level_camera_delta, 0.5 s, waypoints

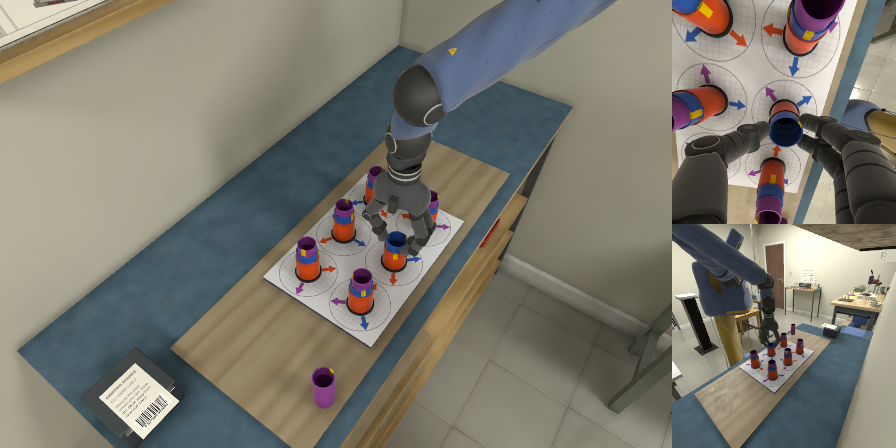R 123 787 639, 1 100 -2, 88 -2 -48, 35, tips 0 -29 176, 15 29 178, -15 28 178. Camera 887, 0 76 65, 100 0 0

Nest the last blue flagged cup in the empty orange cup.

R500501500500500500508t500495500i500505500m500505500
